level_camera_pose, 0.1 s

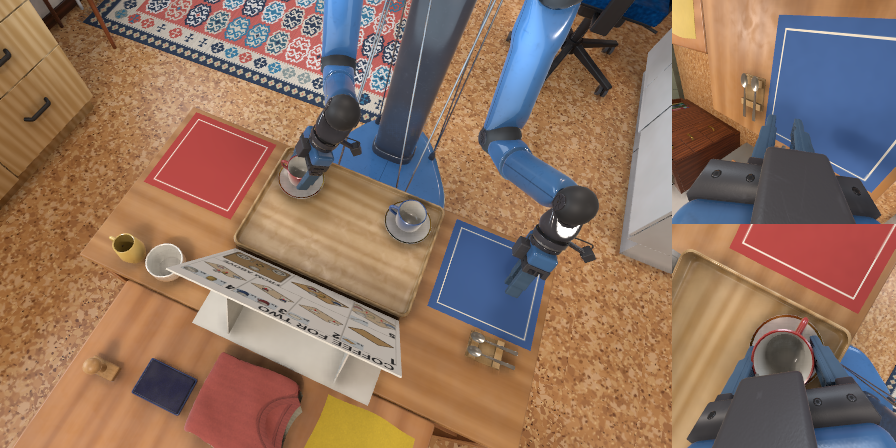R -29 876 544, -41 91 -10, -25 0 97, 71. L 450 838 249, -20 87 -45, 35 50 79, 24. Base. Camera 926, 6 91 42, 100 -7 0
R493719386459591490475500597071 L613710312480587455535550579024 B500500500

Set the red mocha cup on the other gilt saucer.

R493719386459591490475500597062
